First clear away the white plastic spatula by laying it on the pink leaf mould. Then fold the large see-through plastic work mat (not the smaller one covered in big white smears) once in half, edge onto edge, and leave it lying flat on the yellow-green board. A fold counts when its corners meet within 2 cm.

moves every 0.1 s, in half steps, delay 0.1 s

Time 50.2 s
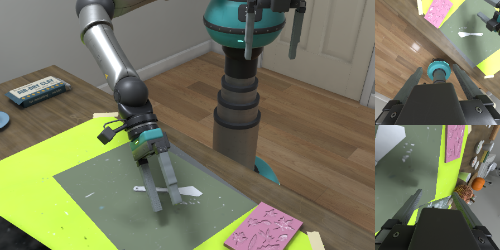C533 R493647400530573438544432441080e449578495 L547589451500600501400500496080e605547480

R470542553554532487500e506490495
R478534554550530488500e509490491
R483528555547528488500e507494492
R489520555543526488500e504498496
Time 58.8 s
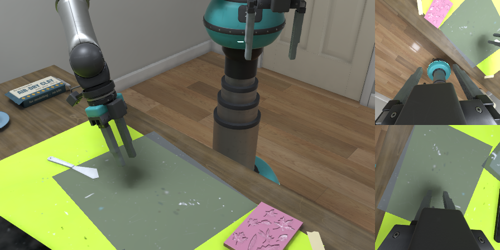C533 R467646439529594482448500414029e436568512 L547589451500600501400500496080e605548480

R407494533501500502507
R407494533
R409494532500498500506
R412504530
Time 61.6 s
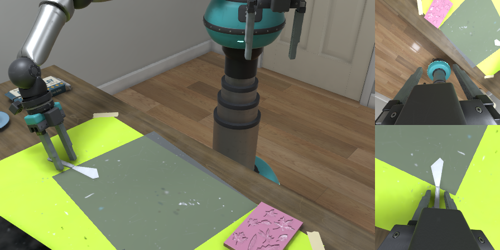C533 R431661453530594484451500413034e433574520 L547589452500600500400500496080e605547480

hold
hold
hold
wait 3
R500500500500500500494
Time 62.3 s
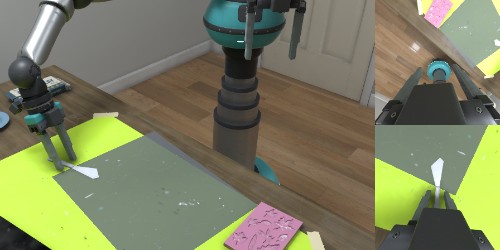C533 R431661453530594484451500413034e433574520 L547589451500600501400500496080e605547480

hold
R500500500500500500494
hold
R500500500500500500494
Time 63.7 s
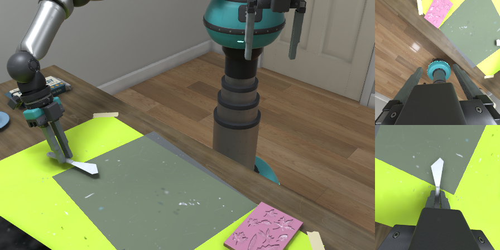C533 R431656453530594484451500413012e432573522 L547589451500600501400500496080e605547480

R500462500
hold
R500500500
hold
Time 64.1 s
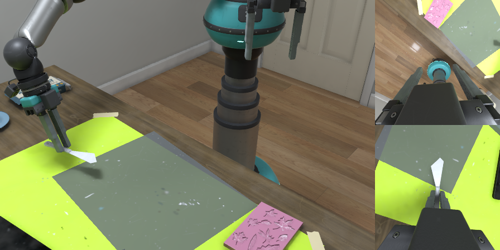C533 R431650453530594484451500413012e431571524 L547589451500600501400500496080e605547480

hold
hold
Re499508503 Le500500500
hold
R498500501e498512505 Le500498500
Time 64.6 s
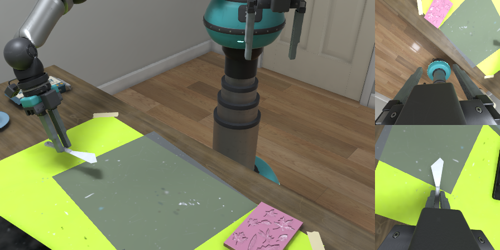C533 R431650453530594484451500413012e431572524 L547589451500600501400500496080e605547480

Re501514506
hold
Re502510504
hold
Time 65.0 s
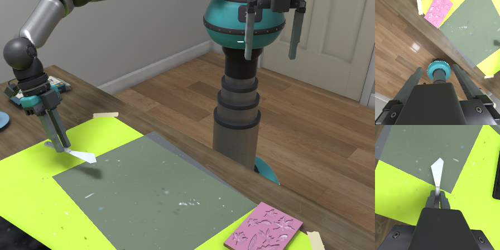C533 R431650453530594484451500413012e431574525 L547589451500600501400500496080e605547480

Re502512504
R500498500
Re502512504
hold
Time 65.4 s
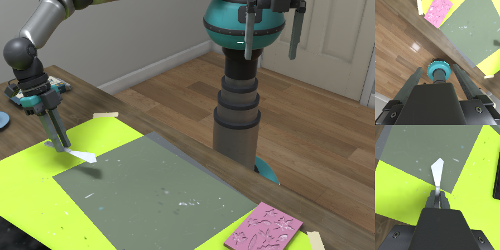C533 R431649453530594484451500413012e431576526 L547589451500600501400500496080e604548481

Re502512504
hold
Re503516505
hold
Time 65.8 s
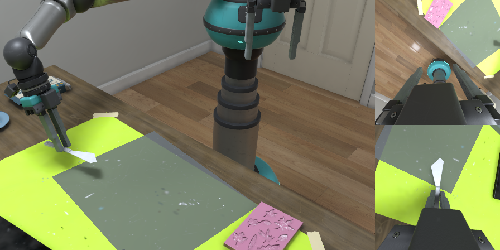C533 R431649453530594484451500413012e431579526 L547589451500600501400500496080e604547480

Re503522501
R503498496
R517502494500506500500
R533496481499512498500
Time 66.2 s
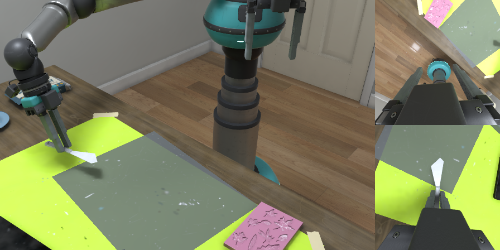C533 R432650453530594484451500413012e431583527 L547589451500600501400500496080e605547480

R552498474499516498500
R568498466500520500500
R585500460500524500500
R593500454499528498500
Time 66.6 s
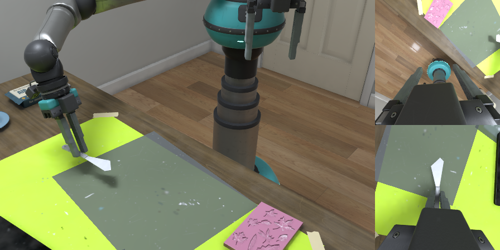C533 R444649447527594480439500420012e432583526 L547589451500600501400500496080e605547480

R595500453501530497500
R598498454501530497500
R598500454499530498500
R596500455499530498500
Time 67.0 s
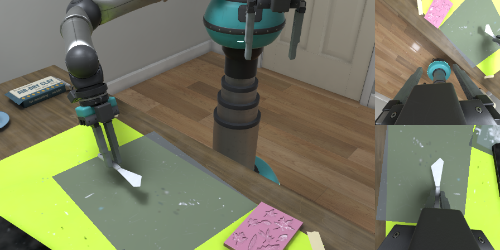C533 R465649436522594474424500436012e436589519 L547589451500600501400500496080e605547480

R596500455501530497500
R596500455502530499500
R597500456502530499500
R596500455499530498500
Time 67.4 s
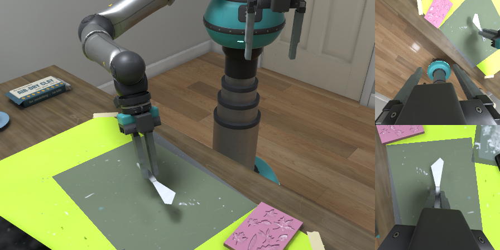C533 R487649426516594470411500454012e445597507 L547589451500600501400500496080e605547480

R594502455500530500500
R595500457502530499500
R597500456502530499500
R594500455500528500500
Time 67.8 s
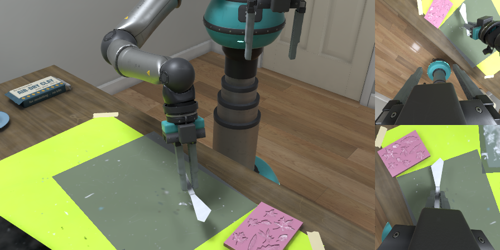C533 R508649416509594467403500476012e461602493 L547589451500600500400500496080e605547480

R594500455499528498500
R595502457499530498500
R597502456500530500500
R593504458500528500500
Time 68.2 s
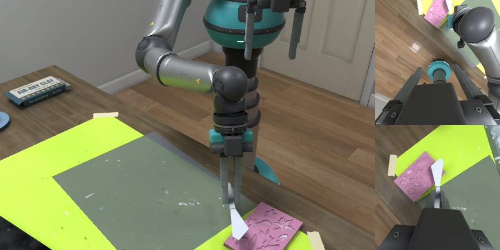C533 R531649405500594466400500501012e490600479 L547589451500600500400500496080e605547480

R579516465500522500500
R556528474500516500500
R530536488500510500500
R509536496
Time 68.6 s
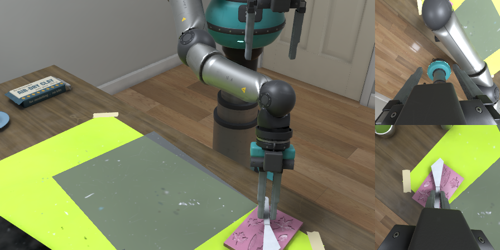C533 R544653400495594466401500514012e509595477 L547589451500600501400500496080e604547480

R499528498
R500518500
R498510501
R498504501
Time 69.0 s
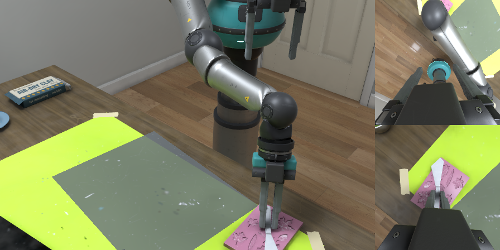C533 R544658399495594466401500514012e513596478 L547589451500600501400500496080e605547480

hold
hold
R498504501500500500518
hold
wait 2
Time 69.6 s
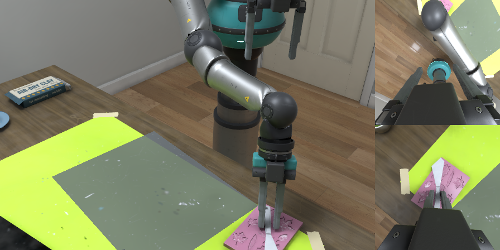C533 R545658399496594466401500514023e512596478 L547589451500600501400500496080e605547480

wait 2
R496502500
R496490500
R494474501500500500505
R490452503502500499500
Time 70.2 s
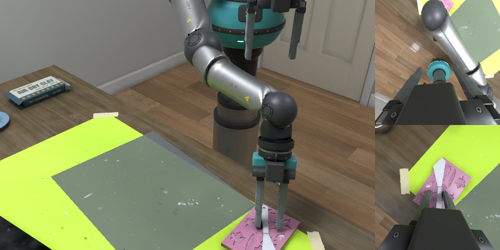C533 R544657400495594466401500514030e512596478 L547589451500600501400500496080e605547480

R475446508504500498508
R441464516506500499500
R411490524511500499507
R402502527513500498500e413510510
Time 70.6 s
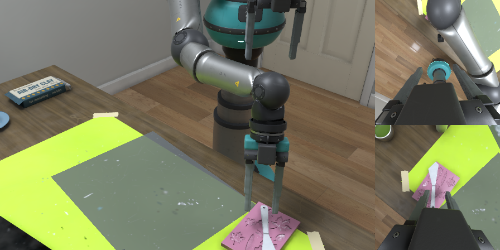C533 R535648402496595469401500514046e498597477 L547589451500600501400500496080e605547480

R401504529514500497506
R399506530514500497500
R400506528513500498507
R400504528513500498500
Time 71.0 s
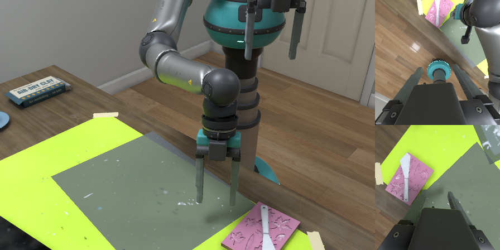C533 R515649408497598478401500514054e484598480 L547589451500600501400500496080e605547480

R400504528513500498507
R398504528513500498500
R401506529513500498506
R401506529513500498500
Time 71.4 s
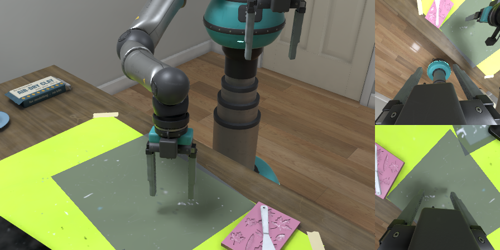C533 R493650414499599487401501514068e471598485 L547589451500600501400500496080e605547480

R402506528513500498505
R410514525513500498500
R426526521511500499500
R457538512
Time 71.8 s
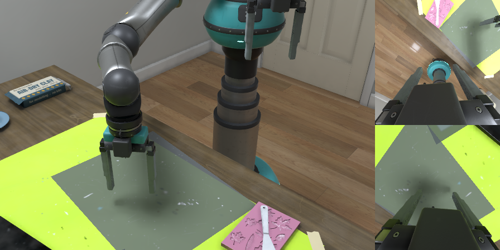C533 R472652420501600497401501514079e463596489 L547589451500600501400500496080e605547480

R485544505
R498536501501500502500
R501524497
R501518497
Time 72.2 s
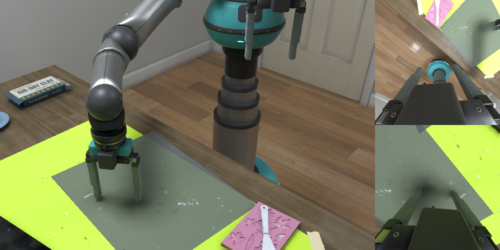C533 R466660422501600500401501514079e463598489 L547589451500600501400500496080e605547480

R500516500
R500516500
hold
hold
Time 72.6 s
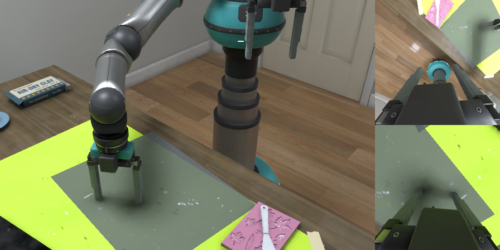C533 R466661421499600500401499515079e464598489 L547589452500600500400500496080e605547480

R498514510498504496500
R496512524498510496500
R492512546501522497500e454514543
R490510565503530496500
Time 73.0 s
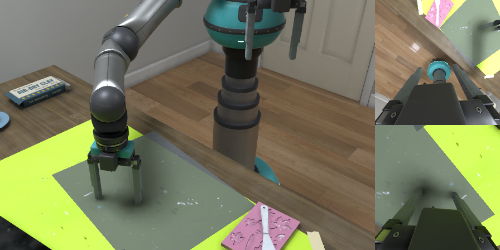C533 R466661423499600499402499518079e461599491 L547589451500600501400500496080e605547480

R488510575502536495500
R490510579502538495500 L498502501
R494510581503538496500 L496510502499498503500
R497510580503540496500 L491520504497494508500
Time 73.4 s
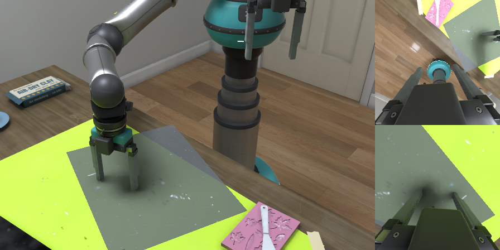C533 R463661437499600499409499541079e449602504 L547589452500600501400500496080e605547480

R508510570501540497500 L486536512495488516500
R520510559500538496500 L477552516493484521500
R525510546502538495500 L473564518491482527500
R522510536502540495500 L472568521489480528500
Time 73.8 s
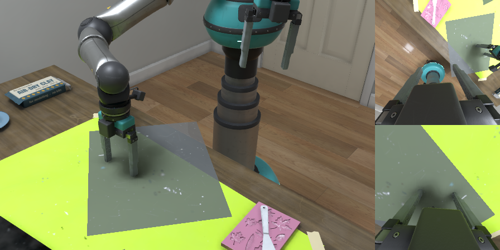C533 R464661452499600499424499565079e442601516 L543597454489599496401489488080e611553480

R521510528500540496500 L475568521492478529500
R518510522500540496500 L472566521492478529500
R519510520501538497500 L472566521490480529500
R521510519501538497500 L472566521490480529500
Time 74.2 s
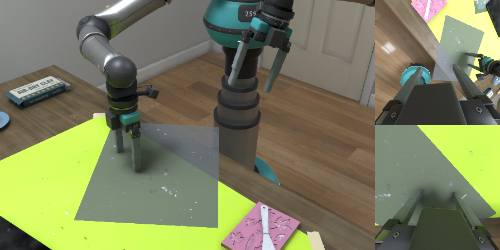C533 R468661458499600500446500584079e440602519 L538612458470594485409467474080e620564482

R522510518498540496500 L474566520492480529500
R521510516498540496500 L474564520491480527500
R523510515498540496500 L474564520491478527500
R525510514498540496500 L474564520492478529500
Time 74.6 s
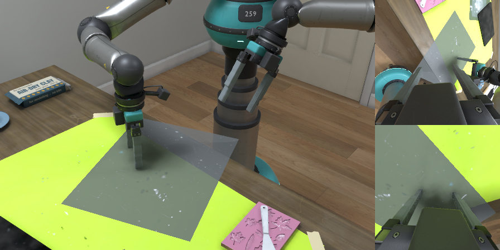C533 R471661461499600501472499596079e440603521 L532627463455585473423447464080e626577485

R527510513499538498500e503508505 L473564522491482527500
R528510511499538498500 L474562529491484522500
R527510509498538496500 L477554534494488514500
R526510507496536497500 L479544535497494508500
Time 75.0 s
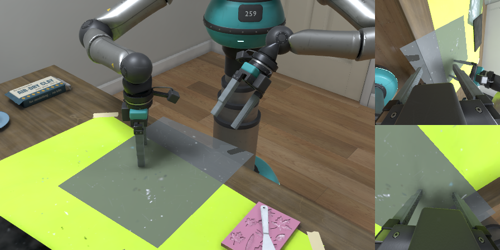C533 R476661464499600501500499600079e442605521 L526642468444573461440432458080e627596490

R521510505497526499500 L485534528e487532509
R515510504499516498500 L491524518
L496512509
R505510502497504499500
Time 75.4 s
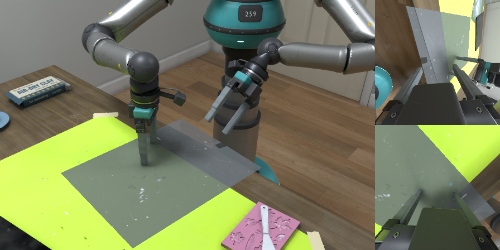C533 R480661465500600501519499598079e443607521 L523650475443571458443429458080e624605493

hold
hold
L502508499501498497500
L503518501502496495500
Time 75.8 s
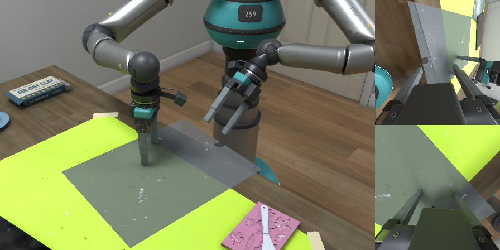C533 R480661465500600501521499598079e443607521 L523650475443571458443429458080e624606494

L501532502504494494500
L498538501505492493491
L493532495504494494500
L486520489503496496487
